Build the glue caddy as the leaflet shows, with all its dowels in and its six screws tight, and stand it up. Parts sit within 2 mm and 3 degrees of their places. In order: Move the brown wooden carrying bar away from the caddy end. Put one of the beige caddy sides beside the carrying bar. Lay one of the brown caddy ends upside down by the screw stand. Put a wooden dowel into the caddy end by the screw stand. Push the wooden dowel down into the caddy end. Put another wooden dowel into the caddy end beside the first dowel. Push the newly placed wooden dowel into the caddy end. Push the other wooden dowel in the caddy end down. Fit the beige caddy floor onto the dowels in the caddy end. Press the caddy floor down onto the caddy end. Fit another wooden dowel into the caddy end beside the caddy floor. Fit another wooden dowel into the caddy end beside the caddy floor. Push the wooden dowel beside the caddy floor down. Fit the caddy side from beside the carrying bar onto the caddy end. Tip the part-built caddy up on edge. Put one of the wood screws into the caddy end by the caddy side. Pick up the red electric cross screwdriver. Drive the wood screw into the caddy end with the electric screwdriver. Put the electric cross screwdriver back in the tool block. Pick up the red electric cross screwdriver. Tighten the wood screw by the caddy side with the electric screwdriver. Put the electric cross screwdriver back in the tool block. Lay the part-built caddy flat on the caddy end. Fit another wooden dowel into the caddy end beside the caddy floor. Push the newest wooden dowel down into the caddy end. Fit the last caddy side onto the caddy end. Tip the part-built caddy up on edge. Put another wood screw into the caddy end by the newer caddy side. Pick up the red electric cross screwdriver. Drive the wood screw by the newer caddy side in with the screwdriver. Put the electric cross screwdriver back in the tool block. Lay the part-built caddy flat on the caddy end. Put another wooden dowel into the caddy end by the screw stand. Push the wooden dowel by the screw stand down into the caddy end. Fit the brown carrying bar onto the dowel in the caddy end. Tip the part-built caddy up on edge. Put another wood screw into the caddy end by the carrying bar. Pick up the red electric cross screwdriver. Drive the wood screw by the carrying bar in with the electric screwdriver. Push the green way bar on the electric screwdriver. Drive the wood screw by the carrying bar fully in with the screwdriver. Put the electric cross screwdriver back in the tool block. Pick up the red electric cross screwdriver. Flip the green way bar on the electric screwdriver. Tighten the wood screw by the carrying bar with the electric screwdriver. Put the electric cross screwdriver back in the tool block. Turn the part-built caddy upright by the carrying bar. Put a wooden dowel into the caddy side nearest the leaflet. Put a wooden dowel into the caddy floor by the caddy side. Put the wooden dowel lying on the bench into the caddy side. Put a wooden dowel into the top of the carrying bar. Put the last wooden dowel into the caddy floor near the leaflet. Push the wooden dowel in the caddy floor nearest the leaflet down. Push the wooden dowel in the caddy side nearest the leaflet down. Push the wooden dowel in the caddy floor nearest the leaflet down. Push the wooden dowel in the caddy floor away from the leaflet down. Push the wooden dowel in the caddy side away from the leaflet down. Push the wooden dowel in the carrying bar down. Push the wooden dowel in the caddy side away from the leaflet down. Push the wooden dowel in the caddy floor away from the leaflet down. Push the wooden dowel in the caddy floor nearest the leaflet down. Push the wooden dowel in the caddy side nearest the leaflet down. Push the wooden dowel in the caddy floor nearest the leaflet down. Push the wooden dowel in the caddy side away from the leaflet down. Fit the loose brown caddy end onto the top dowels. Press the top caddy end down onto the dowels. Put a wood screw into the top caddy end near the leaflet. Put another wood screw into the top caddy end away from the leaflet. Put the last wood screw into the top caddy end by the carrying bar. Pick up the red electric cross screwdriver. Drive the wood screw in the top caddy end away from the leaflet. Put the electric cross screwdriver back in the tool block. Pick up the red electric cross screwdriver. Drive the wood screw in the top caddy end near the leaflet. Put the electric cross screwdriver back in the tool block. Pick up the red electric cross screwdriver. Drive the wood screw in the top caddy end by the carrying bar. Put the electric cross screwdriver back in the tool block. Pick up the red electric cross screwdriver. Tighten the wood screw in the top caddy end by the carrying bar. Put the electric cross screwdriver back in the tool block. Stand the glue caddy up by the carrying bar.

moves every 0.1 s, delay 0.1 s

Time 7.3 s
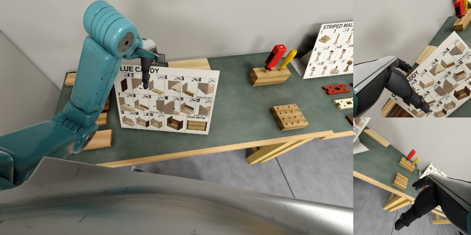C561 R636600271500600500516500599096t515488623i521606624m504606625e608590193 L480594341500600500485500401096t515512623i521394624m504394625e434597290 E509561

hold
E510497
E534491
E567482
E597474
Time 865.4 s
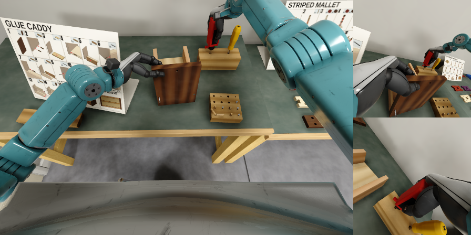C562 R542598399500600501471499596035t516521624i520572625m504572625e562546306 L490589340589545507509496400011t516466624i521440625m504439624e403588260 E500562

hold
hold
R500501500
R500496500
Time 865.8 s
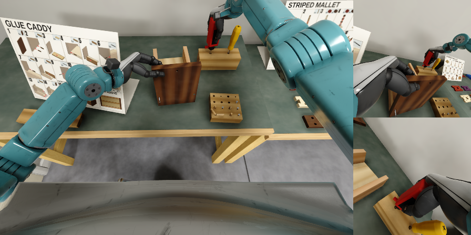C562 R542598399500600501471499596035t516521624i520572625m504572625e562546306 L490589340589545507509496401011t516466624i521440625m504439624e403588260 E500562

R500488500t503535487 Lt504457475
R500480500
R500478500
R501478500
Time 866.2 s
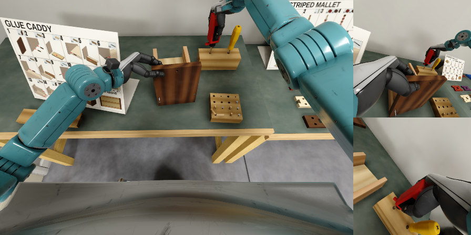C562 R542591398500600501471500596035t516521624i520572625m504572625e565546306 L490589340589545507509496400011t515466624i521441625m504440624e403588260 E500562

R500478501
R500479501
R499479500t502535487m501488496
R500479500
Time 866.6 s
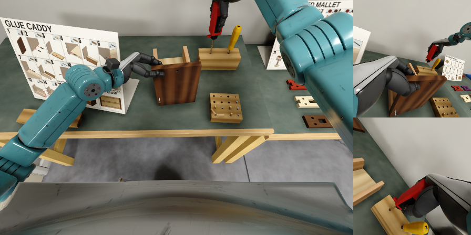C562 R542584399500600501471500596035t516521624i520572625m504572625e565543306 L490589340589545507509496400011t515466624i521441625m504440624e403588260 E500562

R500483500
R499487501
R499491501
R500494500
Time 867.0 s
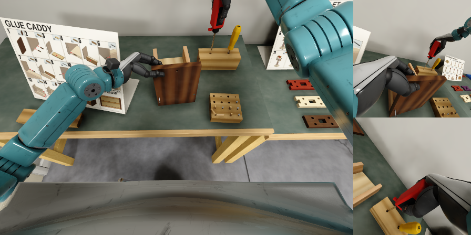C562 R542577399500600501471500596035t516521624i520572625m505572625e565539307 L490589340589545507509496400011t515466624i521441625m504440624e403588260 E500562

R501496500
hold
Rt501535487
hold
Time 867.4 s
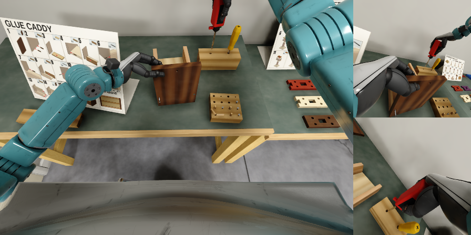C562 R542576399500600501471500596035t516521624i520572625m505572625e565539307 L490589340589545507509496400011t515466624i521441625m504440624e403588260 E500562

hold
L499503501
L500501501
L500500501
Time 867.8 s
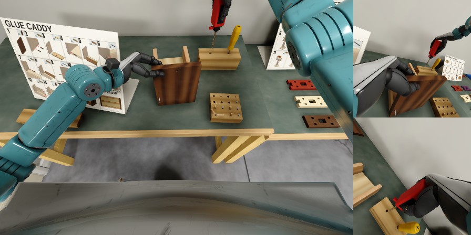C562 R542576399500600501471500596035t514522624i520572625m505572625e565539307 L490589340589545506509496401011t515466624i521441625m504440624e403588260 E500562

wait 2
Lt501476491i499516494m501508497
Lt501500500i500501500m500501500
L500500500t500501500i500499500m500499500
L500500500t500501500i500498500m500498500
Lt500500499m500498499
